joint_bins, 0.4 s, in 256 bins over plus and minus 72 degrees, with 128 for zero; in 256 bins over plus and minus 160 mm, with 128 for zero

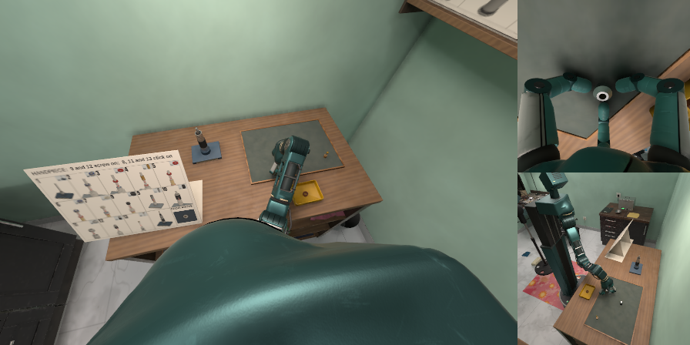R joints 42 23 100 23 -89 150, 456 -274 828, 0 0 -100, -100 9 0, 40, tips 0 -28 136, 24 14 137, -25 14 137. Torso joints 614. Base. Camera 98 -25 1493, 48 -19 -86, -36 -93 0

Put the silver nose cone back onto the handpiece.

128 128 128 128 128 128 53 128 131 128 124 125 128 131 125 128 128 128 128 128
